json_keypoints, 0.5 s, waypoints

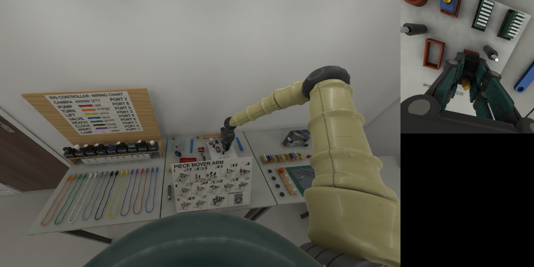R 768 -263 47, 0 -1 -100, 10 -99 1, 19. Base. Head -5 45. Camera 132 -8 843, 70 -6 -71, -9 -100 0
{"arm": {"points": [768.2, -262.4, 166.9, 765.9, -243.6, 46.8, 769.8, -282.6, 47.0]}, "base": [0.0, 0.0, 0.000], "head": [-0.089, 0.785]}

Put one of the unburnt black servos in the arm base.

{"arm": {"points": [767.6, -263.3, 172.9, 766.9, -253.1, 52.9, 768.8, -273.1, 52.9]}, "base": [0.1, 0.0, 0.000]}
